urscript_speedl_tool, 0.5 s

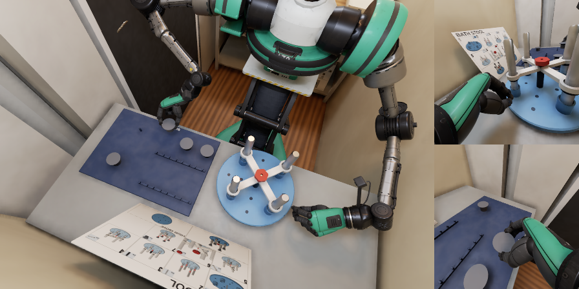R -167 719 447, -11 87 -48, -98 0 22, 26, tips 14 25 124, 24 67 125, 5 66 124, -10 40 59, -21 41 53. L 277 722 129, -43 83 35, 87 28 40, 0, tips 16 -45 123, 23 -51 125, 6 -48 124, -10 -43 56, -22 -42 51. Base. Camera 804, 2 89 45, 100 -2 0

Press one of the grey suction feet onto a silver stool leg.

speedl(in_tool([0.191, -0.113, -0.045, 0.09, -0.12, -0.29]), a=5) # right
rq_move(225) # right
set_thumb([0.000, 0.000, 0.000]) # right
set_index([0.000, 0.000, 0.000]) # right
set_middle([0.000, 0.000, 0.000]) # right
set_ring([-0.002, 0.002, -0.002]) # right
set_little([-0.001, 0.002, -0.003]) # right
speedl(in_tool([0.000, 0.000, 0.000, 0.00, 0.00, 0.00]), a=5) # left
rq_move(255) # left
set_thumb([0.000, 0.000, 0.000]) # left
set_index([0.000, 0.000, 0.000]) # left
set_middle([0.000, 0.000, 0.000]) # left
set_ring([0.000, 0.000, 0.000]) # left
set_little([0.000, 0.000, 0.000]) # left
set_base([0.000, 0.000, 0.000])
